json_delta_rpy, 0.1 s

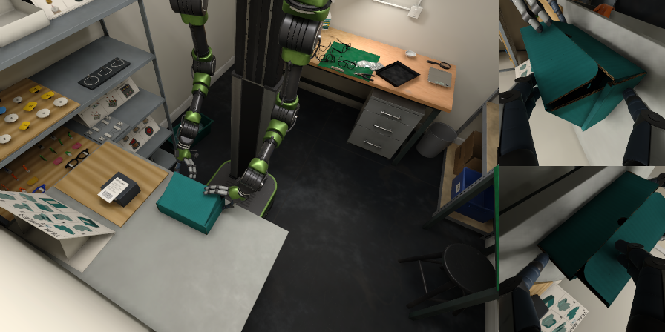R 423 -93 871, 70 53 -48, -10 74 67, 100, tips 0 -59 145, 12 55 146, -12 61 145. L 459 106 897, 34 -77 -54, -13 53 -84, 122, tips 0 71 145, 12 -68 147, -12 -68 146. Base. Camera 957 467 1979, -55 -24 -80, -47 88 6

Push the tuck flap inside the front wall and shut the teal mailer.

{"right": {"grip": 0.69, "middle": {"middle_x": 0.0, "middle_y": -1.8, "middle_z": 1.0}}, "left": {"grip": 0.84, "thumb": {"thumb_x": 0.0, "thumb_y": -1.4, "thumb_z": 0.0}, "index": {"index_x": 0.0, "index_y": 0.0, "index_z": -1.0}}}
